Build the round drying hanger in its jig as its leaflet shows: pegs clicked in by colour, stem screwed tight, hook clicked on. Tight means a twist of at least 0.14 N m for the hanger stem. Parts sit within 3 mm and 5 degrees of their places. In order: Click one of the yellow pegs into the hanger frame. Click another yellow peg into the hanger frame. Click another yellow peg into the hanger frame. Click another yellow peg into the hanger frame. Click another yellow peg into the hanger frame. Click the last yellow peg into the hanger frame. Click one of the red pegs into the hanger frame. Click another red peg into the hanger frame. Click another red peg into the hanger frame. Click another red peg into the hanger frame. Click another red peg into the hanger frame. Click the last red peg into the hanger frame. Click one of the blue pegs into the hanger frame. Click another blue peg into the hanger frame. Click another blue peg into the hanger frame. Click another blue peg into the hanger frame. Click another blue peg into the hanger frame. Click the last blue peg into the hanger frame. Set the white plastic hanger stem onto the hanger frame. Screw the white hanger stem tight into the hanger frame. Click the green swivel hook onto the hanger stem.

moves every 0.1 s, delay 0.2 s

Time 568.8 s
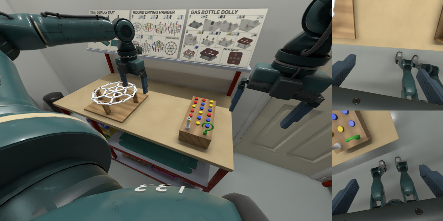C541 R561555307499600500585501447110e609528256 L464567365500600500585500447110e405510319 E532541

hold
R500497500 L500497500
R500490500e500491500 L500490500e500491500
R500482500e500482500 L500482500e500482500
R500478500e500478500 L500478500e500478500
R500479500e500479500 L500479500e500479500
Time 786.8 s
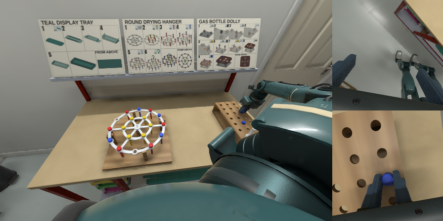C542 R627626390497598520599500511021e608548311 L363568247500600500580500561110e385509175 E463542

R500460500
R500457499
R497459498e504500494
R481465498e504502492
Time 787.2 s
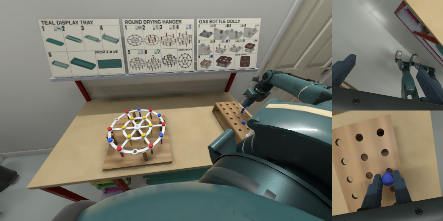C542 R627609390497598521599500511021e611547306 L363568247500600500580500561110e385509175 E463542

R463473497e504502490
R451485494e504501491
R446496491e503503492
R445502486e503503492
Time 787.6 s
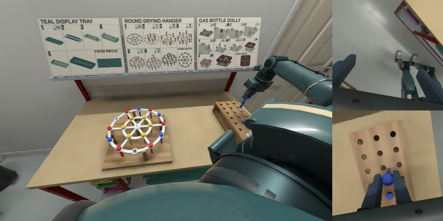C542 R614596388498598521599500511021e613547302 L363567247500600500580500561110e385509175 E463542

R445501481
R447501478
R448502478
R449502476
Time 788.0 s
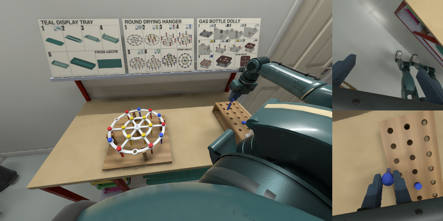C542 R593597382498598521599500511021e614548299 L363567247500600500580500561110e385509175 E463542

R449502474e499502502
R448500474e498501506
R448499475e496499511
R448499474e494498515
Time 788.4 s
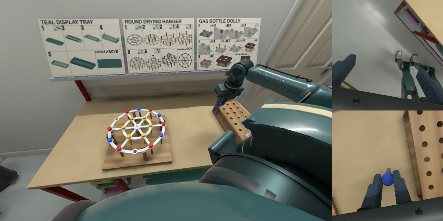C542 R571597372498598521599500511021e614547298 L363567247500600500580500561110e385509175 E463542

R449500474
R450500475
R451500475
R451500475
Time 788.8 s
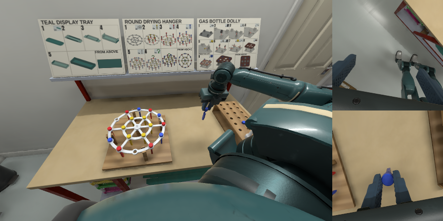C542 R549597361498598521599500511021e612546305 L363567247500600500580500561110e385509175 E463542

R451500476
R450500476
R448500476
R448500474
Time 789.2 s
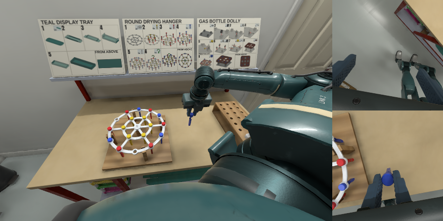C542 R528597351498598521599500511021e603542318 L363567247500600500580500561110e385509175 E463542

R448499473e450486538
R448500473e443488535
R448500475e439491530
R448502475e436492524
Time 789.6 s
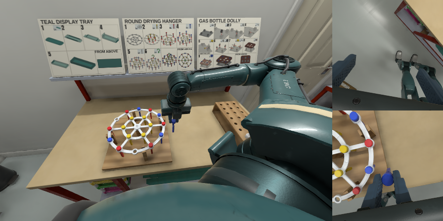C542 R506596340498598521599500511021e584536336 L363567247500600500580500561110e385509175 E463542

R449502475e435493517
R449501473e435493511
R450501473
R456504477
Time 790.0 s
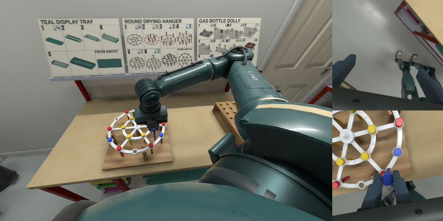C542 R481597327498598520599500511021e549532348 L363567247500600500580500561110e385509175 E463542

R463507482
R476510489
R487512494
R495508497
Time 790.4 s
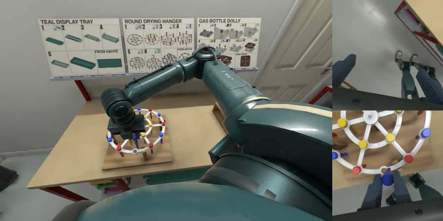C542 R466599320498598520599500511021e532533348 L363567247500600500580500561110e385509175 E463542

R499503499
hold
hold
R500505500
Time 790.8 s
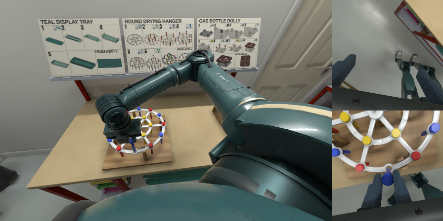C542 R464602319497598520599501511021e527535347 L363567247500600500580500561110e385509175 E463542

R499511500
R499519500
R499524501
R499527501e495512499
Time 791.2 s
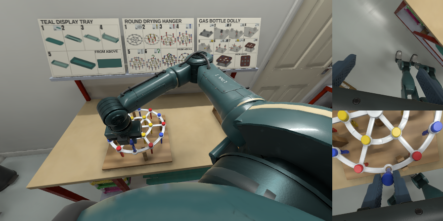C542 R464605319497598520599500511021e527536347 L363567247500600500580500561110e385509175 E463542

R499527501
R500525501
R501524500
R502521500
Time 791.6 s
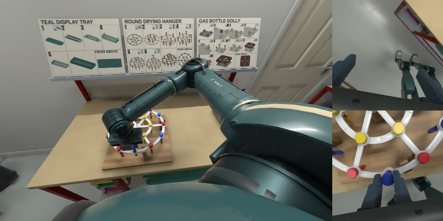C542 R463615319497598521599500511021e525541347 L363567247500600500580500561110e385509176 E463542

R502518500
R502515501
R501512501
R501510501
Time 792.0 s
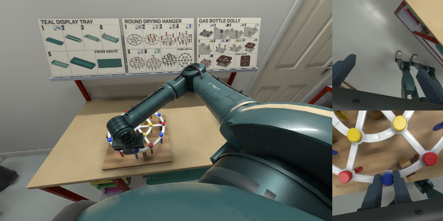C542 R463622319496598521599501511021e525545347 L363567247500600500580500561110e385509176 E463542

R501509501
R501503501
R502497501
R502496501
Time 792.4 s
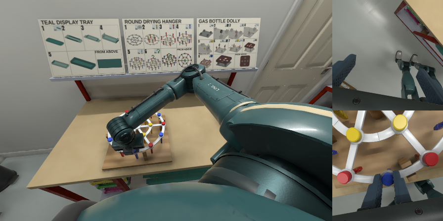C542 R463622319497598521599501511021e525546347 L363567247500600500580500561110e385509176 E463542

hold
hold
hold
R500500501
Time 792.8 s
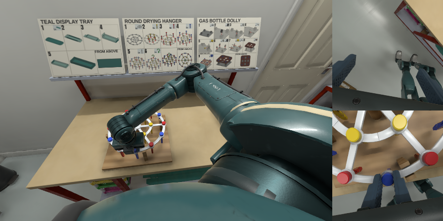C542 R464621319497598520599501511021e526546347 L363567247500600500580500561110e385509175 E463542

R500502501501500500514
R500502501501500500511
hold
R500500501500500500500
hold
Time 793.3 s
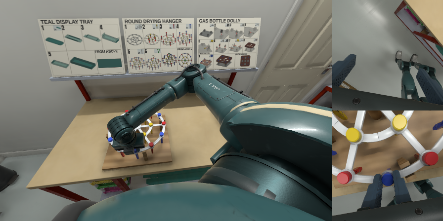C542 R464621319497598521599501511021e526546347 L363567247500600500580500561110e385509175 E463542

hold
R500499500
R500491500e499491500
R500481500500500500504
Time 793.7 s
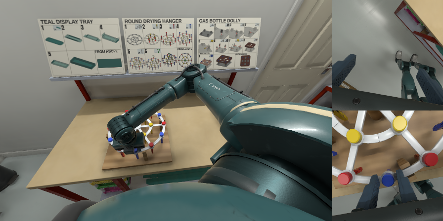C542 R464621319497598521599501511032e526546347 L363567247500600500580500561110e385509175 E463542

R500471500
R499466501
R500470501
R500477501
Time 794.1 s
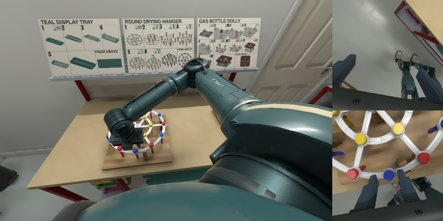C542 R464610320497598521599501511036e527539347 L363567247500600500580500561110e385509175 E463542

R500488501
R500496500
hold
R500500500
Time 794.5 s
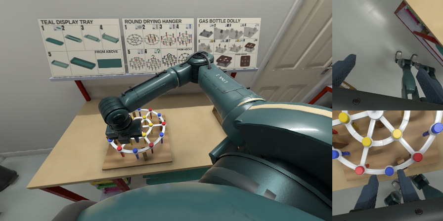C542 R464604320497598521599501511036e528536347 L363567247500600500580500561110e385509175 E463542

hold
B502504500
B507511500
B512519500
B515525500
B518529500
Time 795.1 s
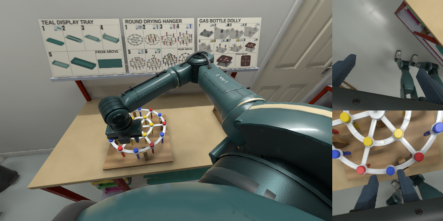C542 R464604320497598521599501511036e527536347 L363567247500600500580500561110e384509175 E463542

B520532500
B520533500
B518531500
B516527500
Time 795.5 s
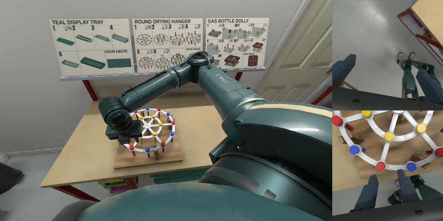C542 R464604320497598521599501511036e528536347 L363567247500600500580500561110e385509175 E463542

B513521500
B509514500
hold
hold
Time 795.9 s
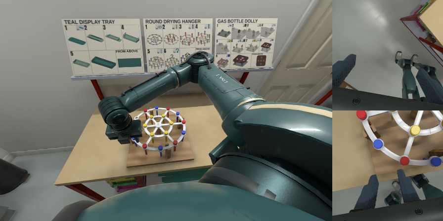C542 R464604320497598521599500511036e528536347 L363567247500600500580500561110e385509176 E463542

hold
hold
hold
hold
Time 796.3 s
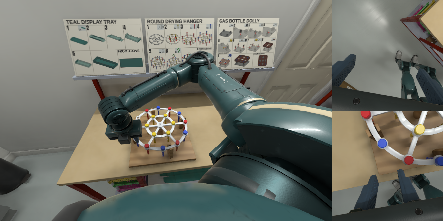C542 R464604320497598521599501511036e527536347 L363567247500600500580500561110e385509175 E463542

hold
R500490499
R501479499500501500500
R507466502500502500500
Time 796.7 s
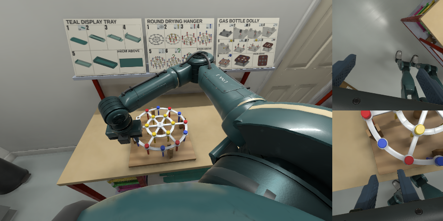C542 R464604320497598521599501511036e528536347 L363567247500600500580500561110e385509175 E463542

R515461507500503500500
R529469514500503500500
R541482519500504500500
R547492521500504500500e556497498
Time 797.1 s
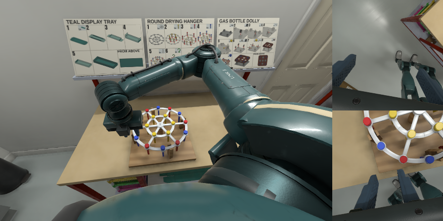C542 R468589322497598521600501508036e537529348 L363567247500600500580500561110e385509175 E463542

R548496522500504499500
R547498522500503499500
R548499523500503499500
R551499524500504500500
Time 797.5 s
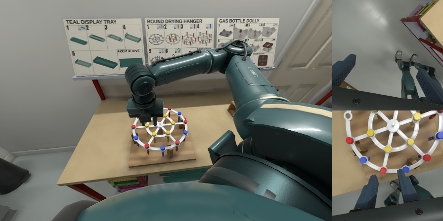C542 R488586331499598521600501503036e562530345 L363567247500600500580500561110e385509175 E463542

R553500524500504500500
R552501522500504499500
R551502521500504499500
R551501522500504499500
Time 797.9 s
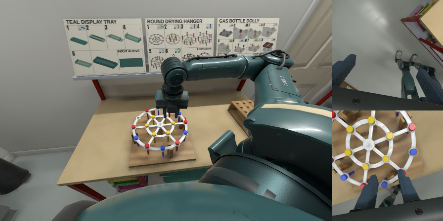C542 R507586339499598521600501498036e582535337 L363567247500600500580500561110e385509175 E463542

R552501522500504499500
R552501519500504500500
R552501516501503500500e528515458
R552501515501503499500e524516460
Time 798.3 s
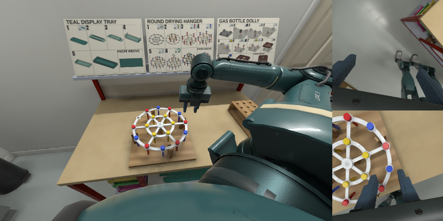C542 R530586349501598520600501492036e602541321 L363567247500600500580500561110e385509175 E463542

R552500515500504499500e518513464
R552499513500504500500e515512465
R554498511500504500500
R554498509500504499500
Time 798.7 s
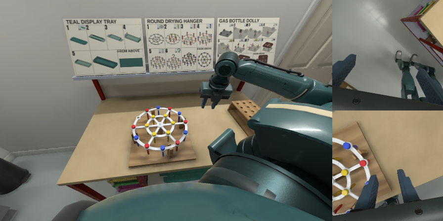C542 R555587356502598521599501487036e614548299 L363567247500600500580500561110e385509175 E463542

R554498509500504499500
R555500507500503499500e505509475
R555500504500503500500
R555501502501504500500
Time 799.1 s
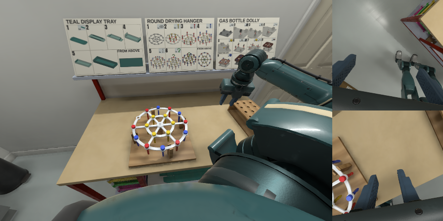C542 R575585359503598520598501482036e617550290 L363567247500600500580500561110e385509175 E463542

R555501501501504499500
R555500501500504499500e501503488
R555500502500504499500
R554500502500504500500
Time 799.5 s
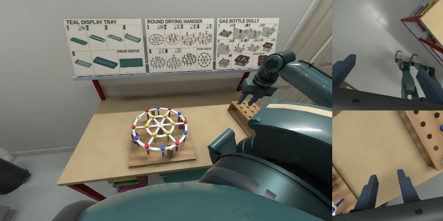C542 R599586361504598521597501477036e618553280 L363567247500600500580500561110e385509175 E463542

R553500501500504500500
R554500502500504499500
R554503503500503499500e500497508
R549515505501503499500e499503510
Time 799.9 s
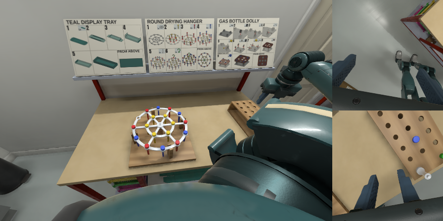C542 R626586361505598520596501471036e619552278 L363567247500600500580500561110e385509175 E463542

R540528508501504499500
R527540510500504499500
R515547511500504499500
R507546511501504500500
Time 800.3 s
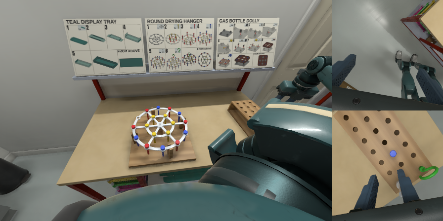C542 R644592362506598520594501467036e618552281 L363567247500600500580500561110e385509175 E463542

R504542510501504500500
R503532507
R501521505500502499500
R500510503
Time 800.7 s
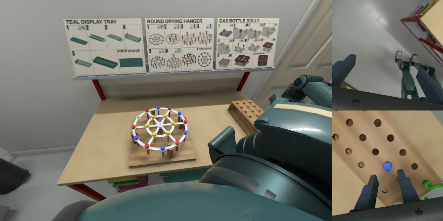C542 R649613367507598519592501461036e616556287 L363567247500600500580500561110e385509175 E463542

hold
hold
R500500500
R500502500
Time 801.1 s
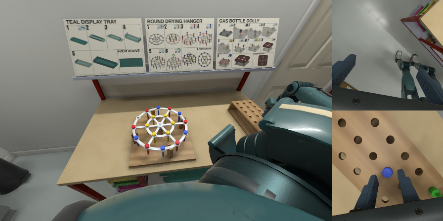C542 R649617368508598519592500460036e616557288 L363567247500600500580500561110e385509175 E463542

R501512502
R501522505
R500521505
R499514504
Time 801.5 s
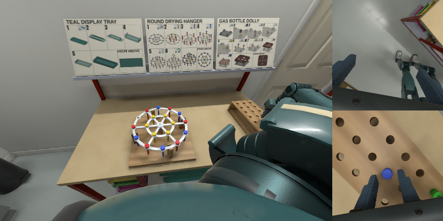C542 R649621369508598519592500460036e616557289 L363567247500600500580500561110e385509176 E463542

R499506502
hold
hold
R500500500500500500465
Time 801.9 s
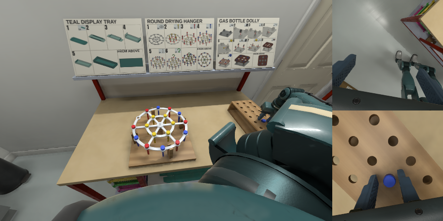C542 R649626370508598519592500460036e615559292 L363567247500600500580500561110e385509175 E463542

hold
hold
R500500500
R500498500
R500490500
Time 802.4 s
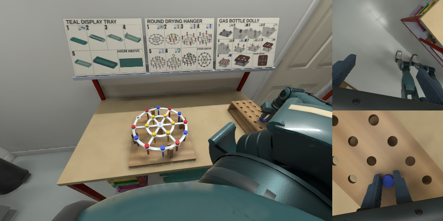C542 R649626370508598519592500460021e615559292 L363567247500600500580500561110e385509175 E463542

R500480500e501499496
R499468500e502495495
R498460500
R498457500
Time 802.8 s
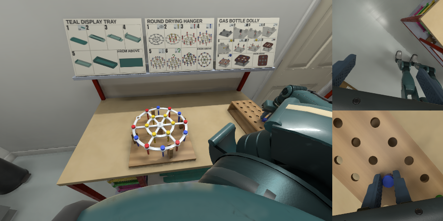C542 R649620370508598520592501460021e615558290 L363567247500600500580500561110e385509175 E463542

R495458500
R478464502
R459473504
R447485504
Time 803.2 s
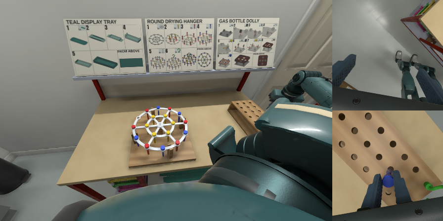C542 R648604370508598520592500460021e616554289 L363567247500600500580500561110e385509175 E463542

R444494503e500504497
R444500501
R445502498
R444502498
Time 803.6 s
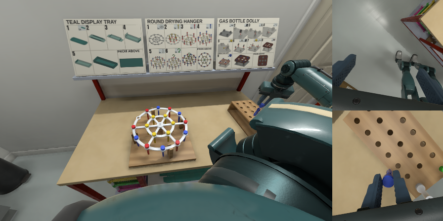C542 R628596371509598520592500460021e617553287 L363567247500600500580500561110e385509175 E463542

R443501499
R442500500e496500516
R443500501
R444499502
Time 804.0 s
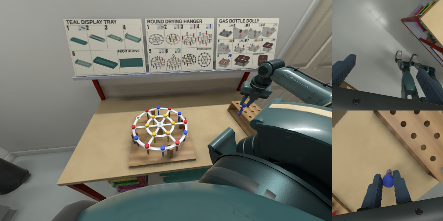C542 R601596371509598520591500460021e616553290 L363567247500600500580500561110e385509175 E463542

R444499501
R444499501
R444499501
R444499500
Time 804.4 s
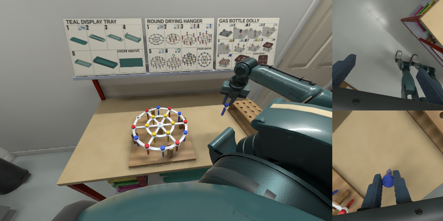C542 R577595372509598519591500460021e613549301 L363567247500600500580500561110e385509175 E463542

R443498499
R444499499
R444501500
R444502501
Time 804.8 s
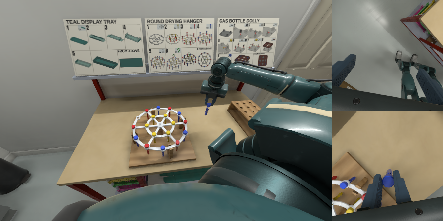C542 R555595372509598519591500460021e607544313 L363567247500600500580500561110e385509175 E463542

R444501502e464485535
R446502503e461484533
R446502503e459486530
R445501502e456487527
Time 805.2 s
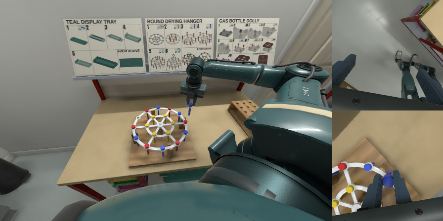C542 R531596372509598519592500460021e594538329 L363567247500600500580500561110e385509175 E463542

R444499502
R444498501
R444500499
R445501500
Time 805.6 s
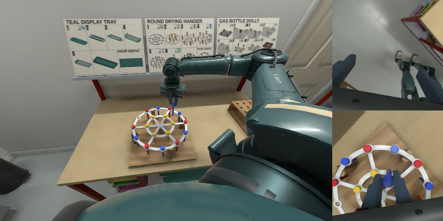C542 R507596373509598519591500460021e574533341 L363567247500600500580500561110e385509175 E463542

R446502502
R445501503e447497505
R445501503e446498501
R450504502e450502498
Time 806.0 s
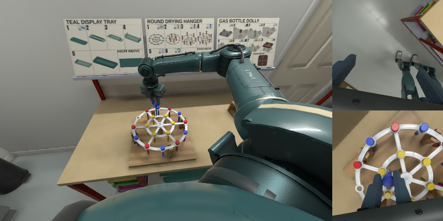C542 R484596374509598519591500460021e551532348 L363567247500600500580500561110e385509175 E463542

R458508501
R472510501
R485512501
R494508501
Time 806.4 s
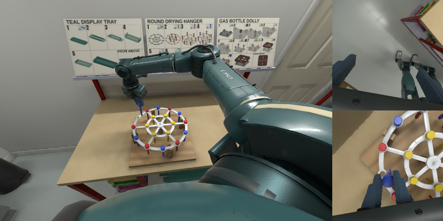C542 R462598375509598519591500460021e529532347 L363567247500600500580500561110e385509175 E463542

hold
hold
hold
hold
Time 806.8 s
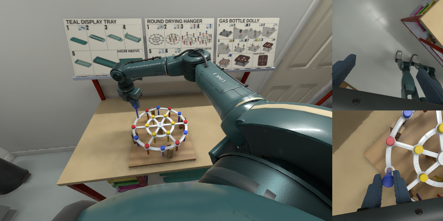C542 R458601375508598519592500460021e525534346 L363567247500600500580500561110e385509175 E463542

hold
hold
R501500500
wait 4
R499502500
R498506500
